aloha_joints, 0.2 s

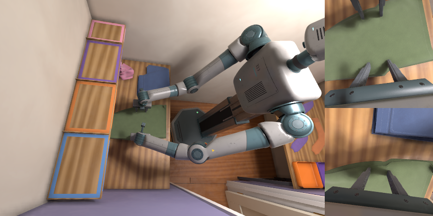R joints 32 -10 -3 57 -7 -90 108, 661 -117 21, 0 0 -100, -98 18 0, 62. L joints 56 9 -78 38 79 -62 -76, 696 79 21, -5 -25 -97, -98 18 0, 63. Torso joints 939. Base. Camera 768 282 1202, -22 -31 -92, -97 17 17
[0.970, 0.160, -1.364, 0.669, 1.384, -1.090, -1.329, 0.49, 0.559, -0.171, -0.045, 1.002, -0.122, -1.564, 1.882, 0.49, 0.939, 0.000, 0.000, 0.000]

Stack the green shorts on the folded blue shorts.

[0.971, 0.158, -1.364, 0.668, 1.384, -1.090, -1.329, 0.49, 0.560, -0.171, -0.045, 0.999, -0.122, -1.563, 1.882, 0.49, 0.939, 0.000, 0.000, 0.000]
